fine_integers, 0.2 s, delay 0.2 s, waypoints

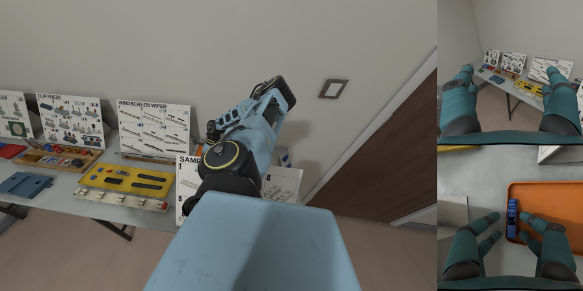R 224 -548 32, 24 27 -93, 7 -96 -26, 30, tips 19 -23 131, 19 23 131, -19 23 131, -19 -23 131. L 454 139 517, 62 -78 -7, -78 -62 -6, 112, tips 19 66 131, 19 -66 131, -19 -66 131, -19 66 131. Base. Head -80 44. Camera 66 -82 640, 13 -71 -70, -98 -18 0
22359,-54785,3164,-28482,-553,-3654,3012,1860,-2332,13125,1857,2300,13129,-1857,2314,13122,-1857,-2333,13135,45416,13947,51667,17489,-9071,16722,11170,1856,6607,13106,1857,-6612,13103,-1857,-6612,13103,-1857,6608,13104,0,0,0,-13941,7687

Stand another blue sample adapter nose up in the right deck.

22347,-54726,2983,-28485,-750,-3638,2036,1860,-1832,13125,1857,1700,13129,-1857,1774,13110,-1857,-1733,13135,45339,13999,51686,17513,-8961,16808,11170,1856,6612,13103,1857,-6616,13100,-1857,-6616,13100,-1857,6616,13100,62,-17,-4,-13934,7687
